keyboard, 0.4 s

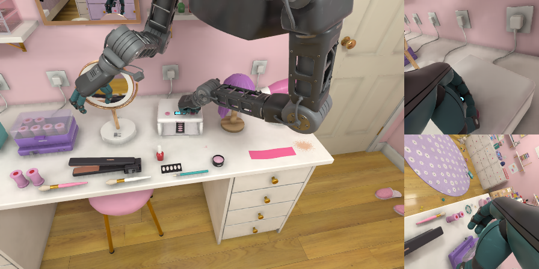R -313 432 611, -25 92 30, -79 -1 -61, 60, tips 15 9 124, 24 84 125, 6 84 125, -10 40 66. L -23 630 857, 13 94 32, 93 0 -37, 0, tips 18 -39 107, 20 -52 108, 6 -44 75, -10 -40 66. Base. Camera 730, 3 66 75, 100 -4 0

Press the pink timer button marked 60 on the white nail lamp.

R> x1 L> a1 f9 s1 thumb 1 -6 -5 index 2 9 -5 middle 0 0 -3 ring 0 0 -3
